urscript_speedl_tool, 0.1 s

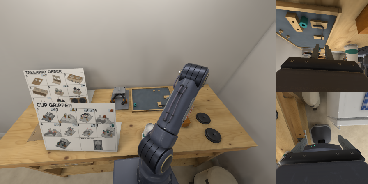R 404 431 -90, 0 100 0, 11 0 -99, 110. L 231 601 517, -70 71 -5, 7 0 -100, 20. Base. Head 84 45. Camera 685, 0 71 71, 100 0 0

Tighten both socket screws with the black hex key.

speedl(in_tool([0.000, 0.000, 0.000, 0.00, 0.00, 0.00]), a=5) # right
rq_move(0) # right
speedl(in_tool([0.058, -0.008, 0.037, 0.00, 0.00, 0.00]), a=5) # left
rq_move(208) # left
set_base([0.000, 0.000, 0.00])
set_head([0.00, 0.00])
